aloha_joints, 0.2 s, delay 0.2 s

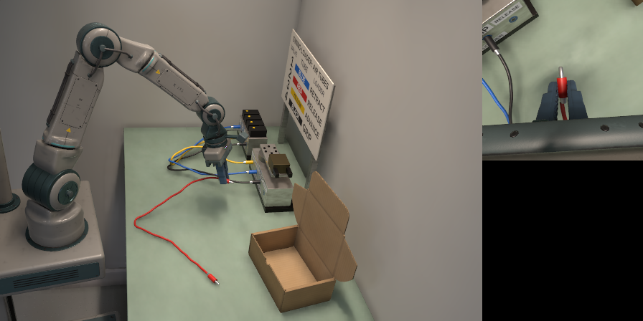R joints -39 22 -38 113 5 37 37, 546 19 982, 22 -17 -96, -59 -81 1, 11. Torso joints 502. Base. Camera 66 -1159 1913, 34 76 -56, 93 -34 10
[-0.679, 0.384, -0.667, 1.981, 0.083, 0.644, 0.644, 0.10, 0.502, 0.000, 0.000, 0.000]

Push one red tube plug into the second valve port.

[-0.783, 0.467, -0.576, 1.793, 0.083, 0.749, 0.701, 0.00, 0.502, 0.000, 0.000, 0.000]
